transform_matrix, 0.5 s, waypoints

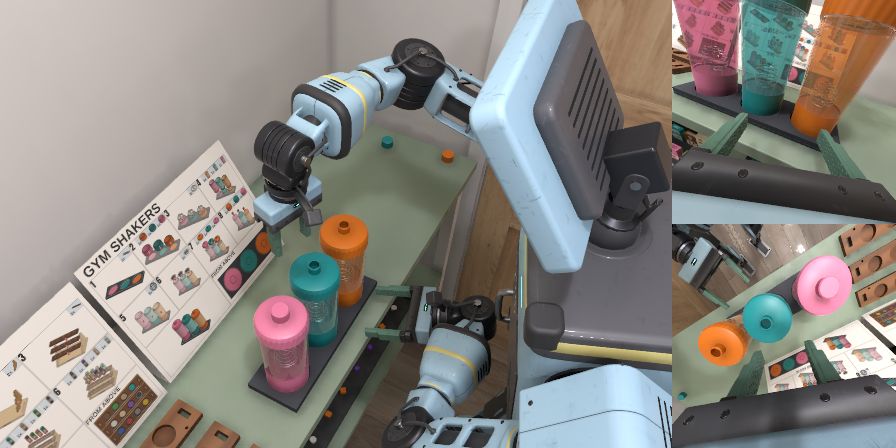R 477 -82 300, 1 -1 -100, 55 83 0, 56. L 321 -130 56, 97 -4 -22, -4 -100 0, 96. Base. Camera 251 588 1106, 14 -66 -74, -98 -21 0
right matrix: -0.832 0.555 0.010 0.477 0.555 0.832 -0.005 -0.082 -0.011 0.001 -1.000 0.300; gripper: 0.056
left matrix: 0.223 -0.038 0.974 0.321 -0.009 -0.999 -0.037 -0.130 0.975 0.000 -0.224 0.056; gripper: 0.096
base: 0.000 0.000 0.000

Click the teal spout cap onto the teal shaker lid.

right matrix: -0.832 0.554 0.022 0.475 0.554 0.833 -0.014 -0.225 -0.026 0.000 -1.000 0.254
left matrix: 0.223 -0.037 0.974 0.321 -0.009 -0.999 -0.036 -0.130 0.975 0.000 -0.223 0.056
